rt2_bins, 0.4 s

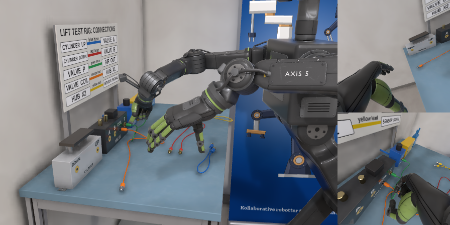R 607 -145 93, 39 8 -92, -2 -100 -10, 9, tips 17 30 106, 18 64 108, 6 44 74, -10 40 66, -21 39 59. L 434 341 204, 13 -21 -97, -99 0 -14, 96, tips 15 12 123, 21 -106 124, 4 -106 125, -13 -107 122, -28 -104 102. Base. Camera 449 1017 487, 1 -96 -29, -100 -1 0

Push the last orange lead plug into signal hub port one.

0 126 174 125 124 127 183 231 128 128 128 128 128 128 128 128 128 128 128 128 128 128 128 128 128 128 128 128 128 0 128 128 128 128 128 128 128 128 128 128 128 128 128 128 128 128 128 128
